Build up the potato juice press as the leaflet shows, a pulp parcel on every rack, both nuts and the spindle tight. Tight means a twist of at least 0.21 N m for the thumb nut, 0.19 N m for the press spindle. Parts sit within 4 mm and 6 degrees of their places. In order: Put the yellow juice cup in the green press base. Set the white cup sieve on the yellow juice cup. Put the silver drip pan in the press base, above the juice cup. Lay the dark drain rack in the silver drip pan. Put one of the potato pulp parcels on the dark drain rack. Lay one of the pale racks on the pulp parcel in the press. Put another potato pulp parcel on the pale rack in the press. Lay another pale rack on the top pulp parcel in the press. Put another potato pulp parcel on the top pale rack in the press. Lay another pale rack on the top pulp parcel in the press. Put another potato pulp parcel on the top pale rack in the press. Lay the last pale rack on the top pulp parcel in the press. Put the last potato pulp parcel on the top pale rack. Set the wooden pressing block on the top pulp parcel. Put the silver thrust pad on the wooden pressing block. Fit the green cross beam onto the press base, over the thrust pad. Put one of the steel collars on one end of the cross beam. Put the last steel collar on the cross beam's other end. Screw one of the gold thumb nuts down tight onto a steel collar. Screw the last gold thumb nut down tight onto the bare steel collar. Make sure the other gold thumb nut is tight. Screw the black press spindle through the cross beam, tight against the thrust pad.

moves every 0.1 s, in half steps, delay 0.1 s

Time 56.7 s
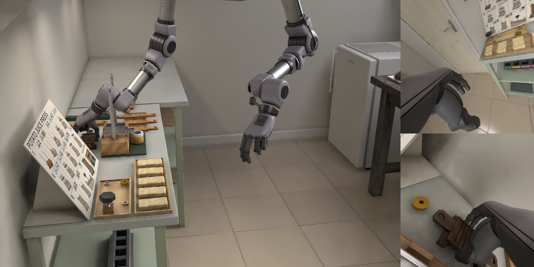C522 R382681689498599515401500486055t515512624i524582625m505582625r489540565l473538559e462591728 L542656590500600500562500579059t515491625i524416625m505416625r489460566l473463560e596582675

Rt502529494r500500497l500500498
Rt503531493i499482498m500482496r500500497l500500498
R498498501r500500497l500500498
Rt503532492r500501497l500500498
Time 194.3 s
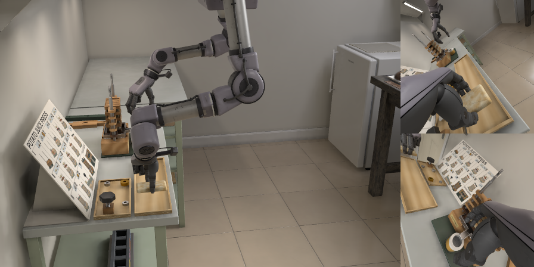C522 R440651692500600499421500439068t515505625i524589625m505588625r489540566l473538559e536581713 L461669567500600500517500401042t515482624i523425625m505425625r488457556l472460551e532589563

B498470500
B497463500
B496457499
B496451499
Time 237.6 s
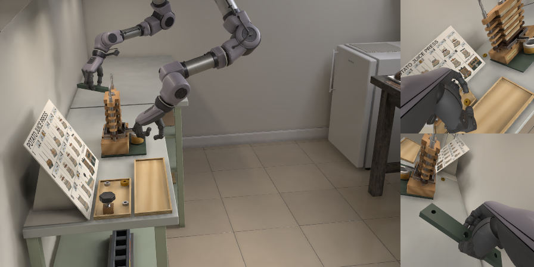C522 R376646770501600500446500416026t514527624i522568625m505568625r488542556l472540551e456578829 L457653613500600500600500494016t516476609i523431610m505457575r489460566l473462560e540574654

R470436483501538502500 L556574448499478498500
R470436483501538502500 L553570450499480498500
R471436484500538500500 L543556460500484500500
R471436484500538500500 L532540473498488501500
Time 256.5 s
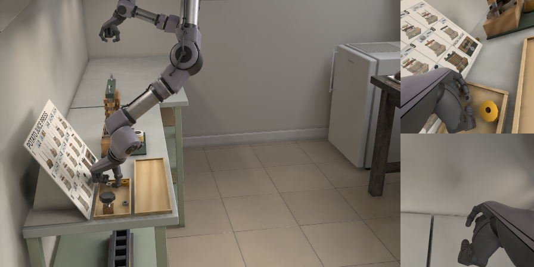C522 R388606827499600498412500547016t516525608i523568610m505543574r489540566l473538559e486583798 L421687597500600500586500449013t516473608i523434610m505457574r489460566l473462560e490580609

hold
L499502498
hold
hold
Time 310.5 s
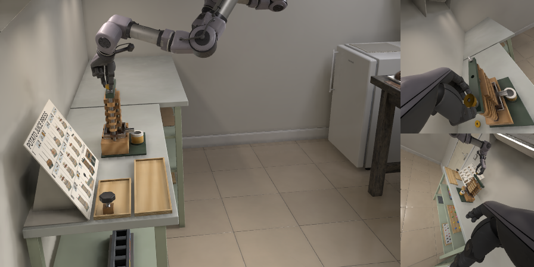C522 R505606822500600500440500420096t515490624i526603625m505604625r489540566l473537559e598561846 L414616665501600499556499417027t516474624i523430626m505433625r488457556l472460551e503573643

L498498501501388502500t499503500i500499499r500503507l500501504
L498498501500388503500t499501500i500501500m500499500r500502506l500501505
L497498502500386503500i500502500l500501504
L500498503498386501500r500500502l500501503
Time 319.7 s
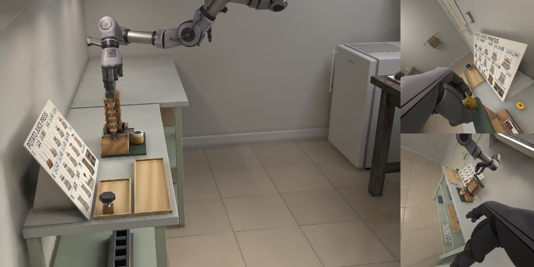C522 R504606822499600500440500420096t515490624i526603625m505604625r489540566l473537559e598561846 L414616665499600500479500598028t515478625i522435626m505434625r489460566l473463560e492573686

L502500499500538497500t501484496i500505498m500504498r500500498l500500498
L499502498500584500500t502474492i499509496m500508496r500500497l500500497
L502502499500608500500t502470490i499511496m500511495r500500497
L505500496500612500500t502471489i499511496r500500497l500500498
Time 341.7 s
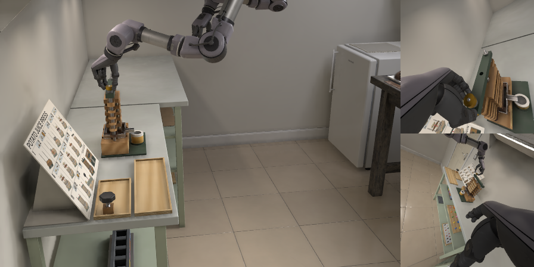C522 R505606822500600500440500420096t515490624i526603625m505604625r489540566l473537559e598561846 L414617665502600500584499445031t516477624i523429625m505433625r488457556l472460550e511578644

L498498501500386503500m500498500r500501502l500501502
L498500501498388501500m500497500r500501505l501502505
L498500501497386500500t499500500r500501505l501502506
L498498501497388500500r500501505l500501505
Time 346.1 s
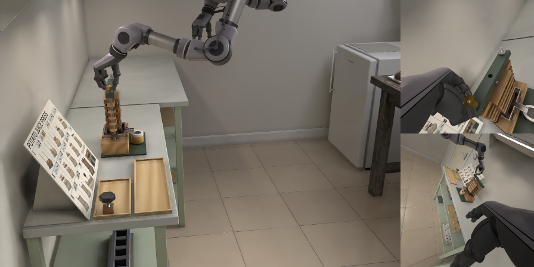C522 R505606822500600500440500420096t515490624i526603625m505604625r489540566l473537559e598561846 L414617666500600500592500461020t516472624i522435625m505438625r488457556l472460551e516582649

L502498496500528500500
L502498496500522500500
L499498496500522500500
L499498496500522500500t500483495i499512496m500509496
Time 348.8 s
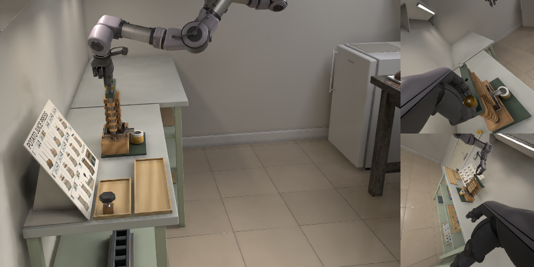C522 R505606822500600500440500420096t515490624i526603625m505604625r489540566l473537559e598561846 L414617666500600500522500402021t515473624i522435625m505437624r488457556l472460551e496570646

L502498496500492500500t500501500
L500502497500462500500t500501500i500500499m500500499
L500502497499428498500t500502500i500500499m500500499
L500502497500410500500t500504500i500497500m500497500
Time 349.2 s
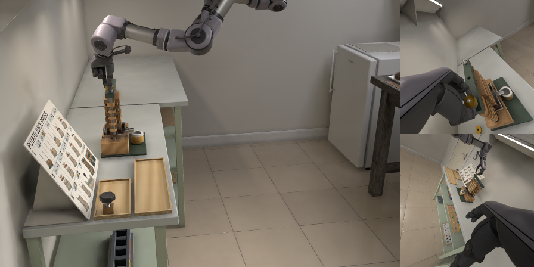C522 R505606822500600500440500420096t515490624i526603625m505604625r489540566l473537559e598561846 L414617666500600500539500408025t515474624i522432625m505435625r488457556l472460551e499571644

L499500498500404503500i500497500m500497500
L500500500500404503500i500497500
L501500502500404500500t500498500i500499500m500501500r500503511l501503509
L500500503500406500500t500495500m500504500
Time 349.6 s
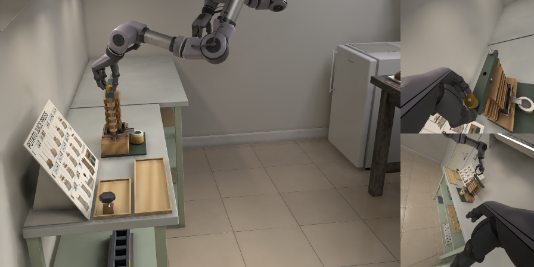C522 R505607822500600500440500420096t515490624i526603625m505604625r489540566l473537559e598561846 L414617665501600500589499454032t515477624i523428625m505432625r488457556l472460551e513579645

L498500501498412501500
L498498501497444502500t500496500m500504500r500500502
L498498501497478502500i500502500m500499500
L497498500498496501500t502487497i499506499m500504498r500500498l500499499
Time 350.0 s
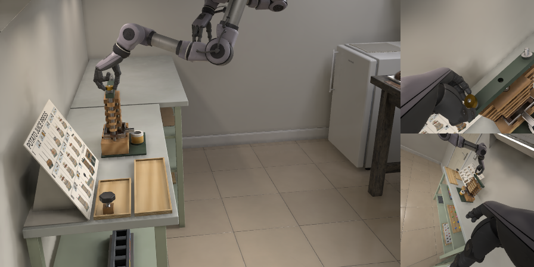C522 R505606822500600500440500420096t515490624i526603625m505604625r489540566l473537559e598561846 L414617665501600500600499502027t514474624i523428625m505436625r489460566l473463559e517585657

Lt503476492i499512497m500509496r500500497l500500497
Lt503470488i499513496m500512495r500500497
L497498502r500500497l500500498
Lt504471489i499514496m500509497r500500497l500500498
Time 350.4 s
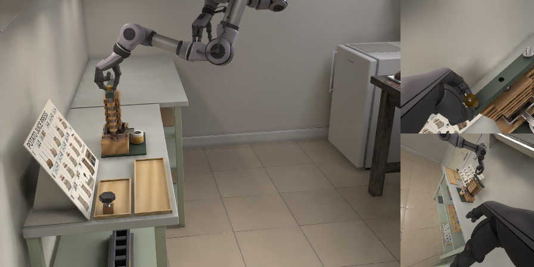C522 R505607822500600500440500420096t515490624i526603625m505604625r489540566l473537559e598561846 L415618665501600499600499503018t513470623i522433624m505440623r489460563l473463557e518585658

Lt506472490m500509497r500500497l500500498
Lt507473490r500500497l500500498
Lt507475491i499513497m500507497r500499497l500499498
L497498502501504502500t506479493i499511498m500505498l500499498
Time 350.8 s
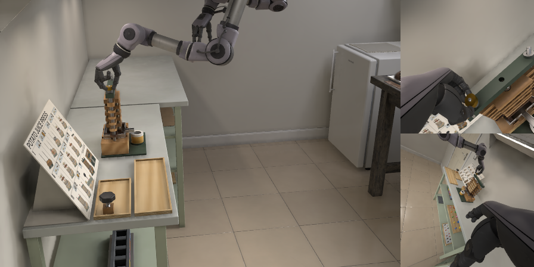C522 R505607822500600500440500420096t515490624i526603625m505604625r489540566l473537559e598561846 L415618665501600499600499502017t513469623i522433624m505441623r489460559l473463554e518585658

L495498504501522502500t506480493i499510497m500504498r500499498l500499498
L496498505501542502500t506482495i499509498m500503499r500499498l500499498
L498498504502554499500t505484495i499508498m500502499
L499498506502558499500m500501500r500498499l500499499
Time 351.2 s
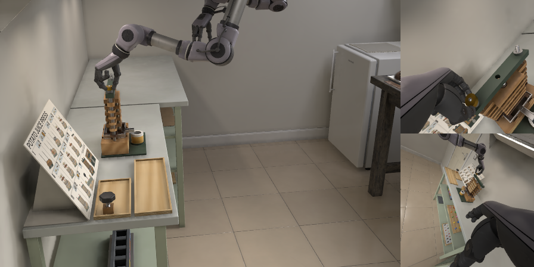C522 R505607822500600500440500420096t515490624i526603625m505604625r489540566l473537559e598561846 L414618665500600499599500483018t516470624i522432625m505442623r488458556l473461552e517584654

L498498507503558500500t500486496l500499499
L499498508503554500500t499485496i499511497
L500498507503540500500
L502498509503528500500t499484495i499513497m500503499
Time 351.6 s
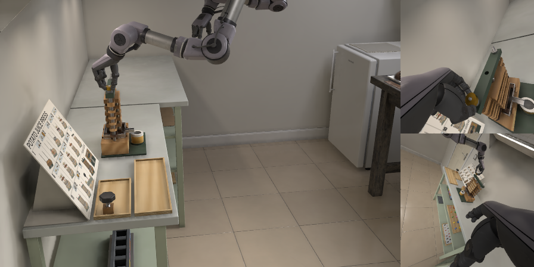C522 R505607822500600500440499420096t515490624i526603625m505604625r489540566l473537559e598561846 L414618665500600499585499448017t517469624i522431625m505442623r488457556l472460551e514580646

L502498509503522500500
L502498509502522499500t498485495m500502499
L502498509502522499500t498487496i499511497
L501500502500500500500t498488497i499509498m500501500
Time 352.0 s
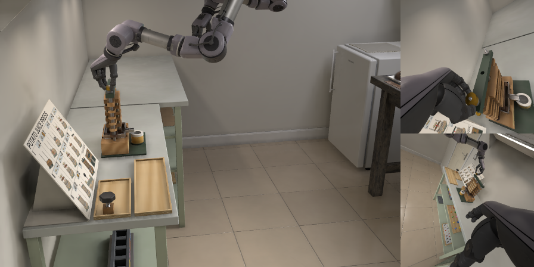C522 R504607822500600500440499420096t515490624i526603625m505604625r489540566l473537559e598561846 L414617664500600499576499435016t516468624i522431626m505443624r488457556l472460551e511578643

Li499510498
L502500503
Lt500487496i499513496m500502499
hold
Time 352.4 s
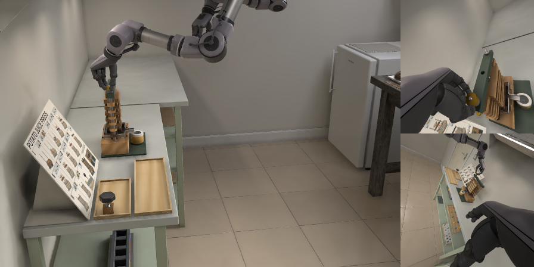C522 R505607822500600500440500420096t515490624i526603625m505604625r489540566l473537559e598561846 L414617664500600499578499437016t515468624i522431626m505443624r488457556l472460551e511578643

Lt500488496i499511497
L502502503502494499500t500495499i500505500m500501500
L501502502503488500500t500501500i500500501m500499500
L501500502503488500500i500499500
Lm500498500
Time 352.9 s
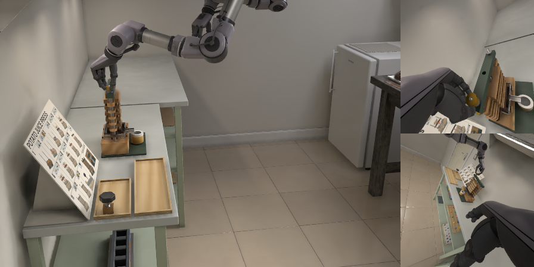C522 R505606822500600500440500420096t515490624i526603625m505604625r489540566l473537559e598561846 L414617664500600500581500442018t515470624i522430626m505443624r488457556l472460551e512578643

Lt500501500i500499499
Lt500502500i500498500m500497500
Lt500506500i501494500m500492501r500501502l500501501
Lt500506500i500496500m500486501r500501505l500501504
Li500499500m500486501r500501505l501502506
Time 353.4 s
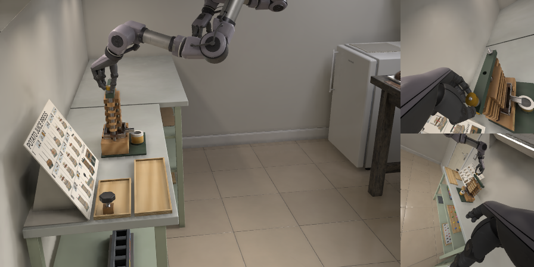C522 R505607822500600500440500420096t515490624i526603625m505604625r489540566l473537559e598561846 L414617664500600500582500443024t515473624i523427626m505439624r488457556l472460551e512579643

Li500502500m500493501r500501505l500501506
L500500500t500502500m500499500r500501505l500501504
L500482500t500502500m500501500r500501504l500500503
L500458500i500501499r500501503
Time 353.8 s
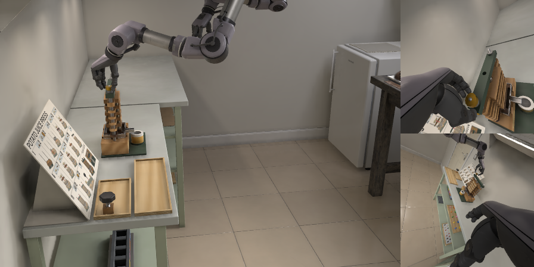C522 R505606822500600500440500420096t515490624i526603625m505604625r489540566l473537559e598561846 L414617665500600500582500443035t515477624i523426626m505427625r489459563l473462558e512579644

L499446498t500505500i500498499m500497500l500500501
L500450500t500508500i501494500m500493500
L501470502t500509500i501492500m500492500
L500486500
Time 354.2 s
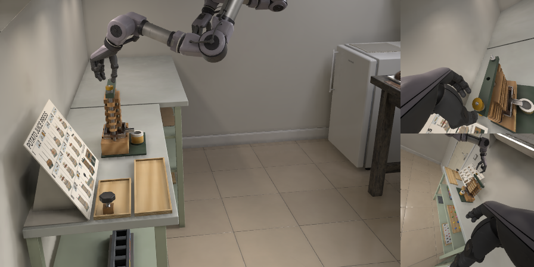C522 R505606822500600500440500420096t515490624i526603625m505604625r489540566l473537559e598561846 L414608665500600500582500443043t515482624i523424625m505424625r489460566l473462559e511577641

hold
hold
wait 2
B501501501
B503504504
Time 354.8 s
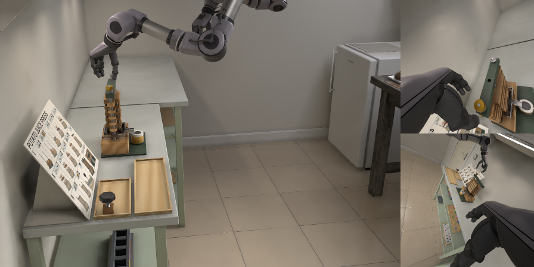C522 R505606822500600500440500420096t515490624i526603625m505604625r489540566l473537559e598561846 L414606665500600500582500443054t515488624i524419625m505419625r489460566l473462559e511576640

B508509510
B514516517
B519523525
B524529531
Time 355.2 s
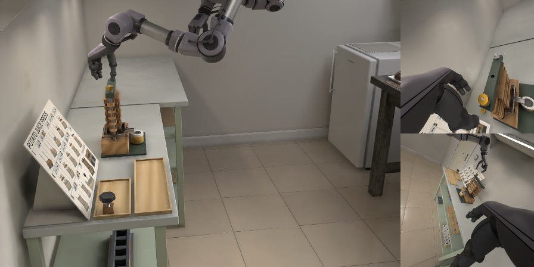C522 R499607818500600500442500419096t515490624i526603625m505604625r489540566l473537559e591561844 L412607658500600500583500445054t515488624i524419625m505419625r489460566l473462559e509576636

B528535536
B532539541
B536544546
B539549551
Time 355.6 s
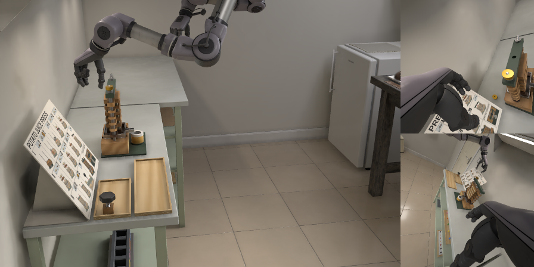C522 R476606799500600500450500413096t515490624i526603625m505604625r489540566l473537559e565561835 L406606632500600500589500454054t515488624i524419625m505419625r489460566l473462559e505576620

B540551553
B543555557
B544556559
B546558560
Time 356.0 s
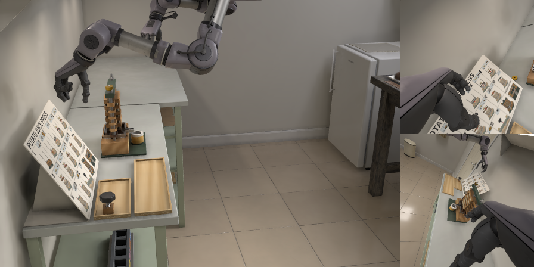C522 R444607767500600500465500406096t515490624i526603625m505604625r489540566l473537559e527561816 L401606591500600500595500468054t515488624i524419625m505419625r489460566l473462559e501576594

B546559562
B545558560
B545558560
B544556557
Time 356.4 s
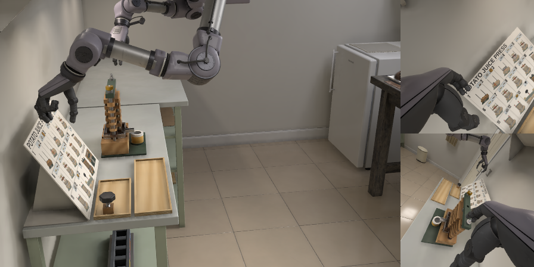C522 R415606725500600500482500402096t515490624i526603625m505604625r489540566l473537559e488561787 L404607544500600501599500485054t515488624i524419625m505419625r489460566l473462559e502576564

B542553555
B538548551
L502504503 B536545548
B532540542
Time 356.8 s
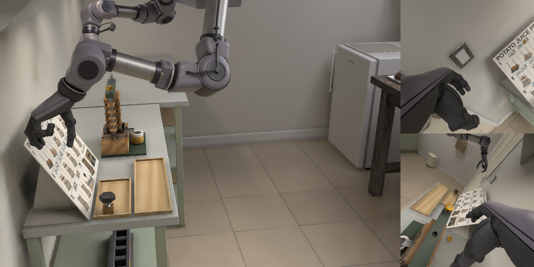C522 R395606682500600500498500400096t515490624i526603625m505604625r489540566l473537559e457561755 L413606501500600501600500501054t515488624i524419625m505419625r489460566l473462559e507576538

B529536538
B525530532
B521524526
B516518519
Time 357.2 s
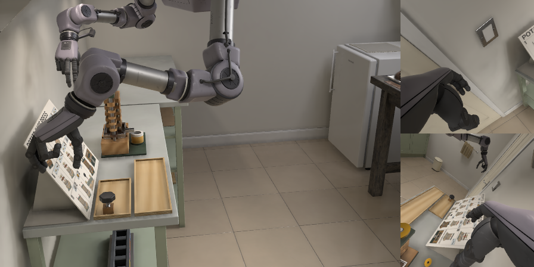C522 R386607650500600500509500400096t515490624i526603625m505604625r489540566l473537559e439561731 L424606473500600500599500513054t515488624i524419625m505419625r489460566l473462559e513576520

B510512513
B504506506
hold
hold
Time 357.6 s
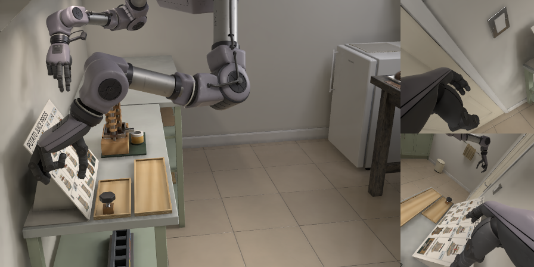C522 R383606638500600500513500401096t515490624i526603625m505604625r489540566l473537559e433561721 L429606463500600500599500517054t515488624i524419625m505419625r489460566l473462559e515576513

hold
hold
R501526522500498500500
R501552544500496500500
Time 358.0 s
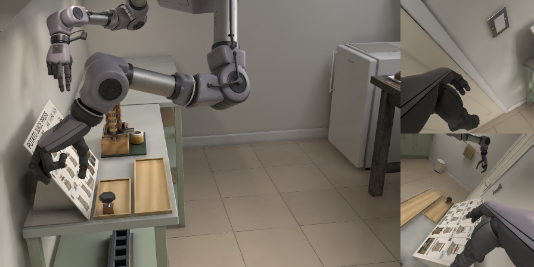C522 R384606639500600500513500401096t515490624i526603625m505604625r489540566l473537559e433561721 L429607463500600500599500517054t515488624i524419625m505419625r489460566l473462559e515576514

R500572563500496500500
R500578567500496500500
R501582572500494500500
R501584572500494500500
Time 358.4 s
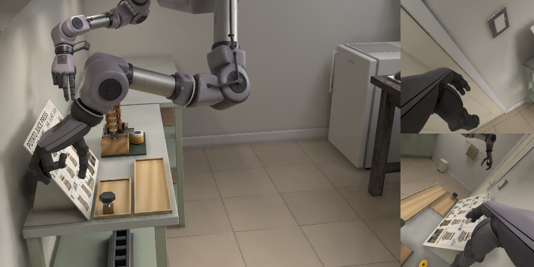C522 R384620650500600500516500401096t515490624i526603625m505604625r489540566l473537559e436555727 L429607463500600500599500517054t515488624i524419625m505419625r489460566l473462559e515576513

R499590566500494500500
R500596557501494502500
R501600544501494502500
R501604534
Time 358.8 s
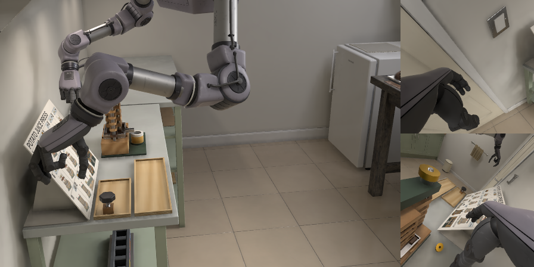C522 R384639664500600499520499402096t515490624i526603625m505604625r489540566l473537559e440559725 L429607463500600500599500517054t515488624i524419625m505419625r489460566l473462559e515576513

R500606520502496499500
R500602507503494500500
R500584500503494500500
R500560500
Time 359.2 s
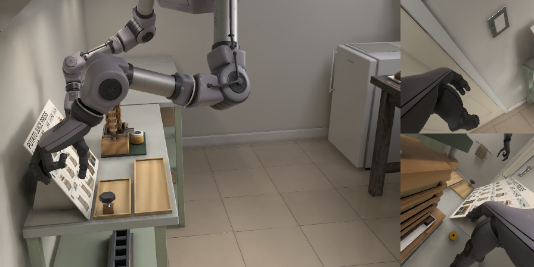C522 R384661669500600499524499403096t515490624i526603625m505604625r489540566l473537559e442574710 L429607463500600500599500517054t515488624i524419625m505419625r489460566l473462559e515576513

R498532501501498502500
hold
hold
hold
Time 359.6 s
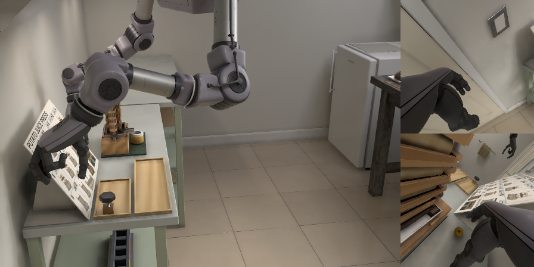C522 R384669669500600500526500403096t515490624i526603625m505604625r489540566l473537559e441578703 L429607463500600500599500517054t515488624i524419625m505419625r489460566l473462559e515576513

hold
hold
R500500503
hold
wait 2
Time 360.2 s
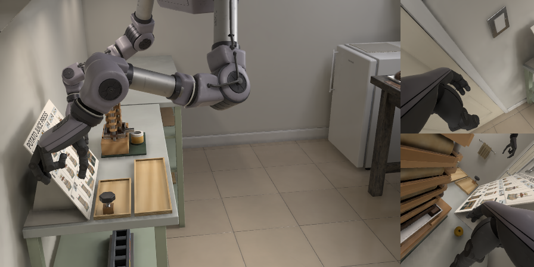C522 R384669669500600500526500403096t515490624i526603625m505604625r489540566l473537559e441578704 L429607463500600500599500517054t515488624i524419625m505419625r489460566l473462559e515576513

R500522497
R500542493
R500552490
R500546493
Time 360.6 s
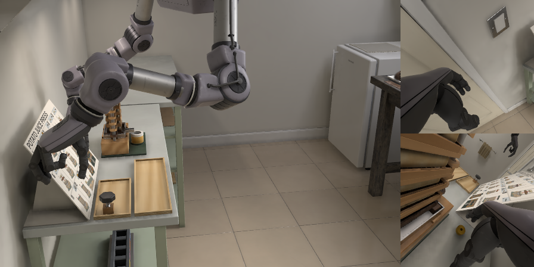C522 R384673669500600500526500403096t515490624i526603625m505604625r489540566l473537559e440580700 L429607463500600500599500517054t515488624i524419625m505419625r489460566l473462559e515576513

R500536497
R500528500
R500522500
R500518500
